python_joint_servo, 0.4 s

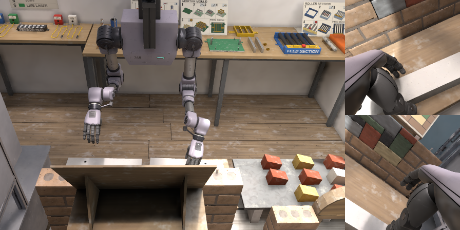R joints -27 -1 138 0 -55 -2, 375 -268 191, 33 -1 -94, 94 1 33, 86, tips 15 -4 124, 25 97 126, 5 97 126, -15 97 122, -38 96 106. L joints -13 0 108 19 -57 -3, 409 201 35, 1 -31 -95, -100 5 -3, 68, tips 15 -5 124, 24 -87 125, 5 -89 125, -15 -89 122, -36 -85 110. Torso joints 458. Base. Camera 1560 38 1297, -78 5 -63, 4 100 3
right.servo_j([-0.463, -0.024, 2.400, -0.001, -0.952, -0.036])
right.gripper.move(0.086)
right.move_thumb(0.015, -0.004, 0.124)
right.move_index(0.025, 0.097, 0.126)
right.move_middle(0.005, 0.097, 0.126)
right.move_ring(-0.015, 0.097, 0.122)
right.move_little(-0.038, 0.096, 0.106)
left.servo_j([-0.230, -0.004, 1.882, 0.336, -0.989, -0.044])
left.gripper.move(0.068)
left.move_thumb(0.015, -0.005, 0.124)
left.move_index(0.024, -0.087, 0.125)
left.move_middle(0.005, -0.089, 0.125)
left.move_ring(-0.015, -0.089, 0.122)
left.move_little(-0.036, -0.085, 0.110)
torso.move(0.458)
base.move(0.000, 0.000, 0.000)

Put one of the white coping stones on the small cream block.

right.servo_j([-0.465, -0.023, 2.401, -0.001, -0.951, -0.035])
right.move_ring(-0.016, 0.097, 0.122)
right.move_little(-0.038, 0.096, 0.107)
left.servo_j([-0.229, -0.004, 1.837, 0.344, -0.947, -0.062])
left.gripper.move(0.037)
left.move_thumb(0.015, -0.015, 0.124)
left.move_index(0.023, -0.075, 0.125)
left.move_middle(0.005, -0.074, 0.125)
left.move_ring(-0.013, -0.073, 0.122)
left.move_little(-0.036, -0.088, 0.109)
